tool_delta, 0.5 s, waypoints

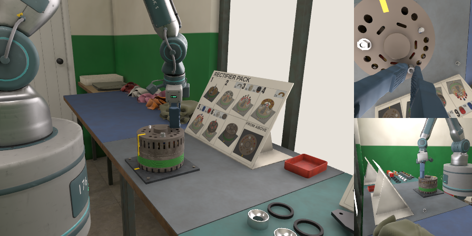R -6 265 877, 1 97 26, 3 -26 97, 12. Camera 399, 0 27 96, 100 0 0

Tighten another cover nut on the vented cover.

R500501500499501497515
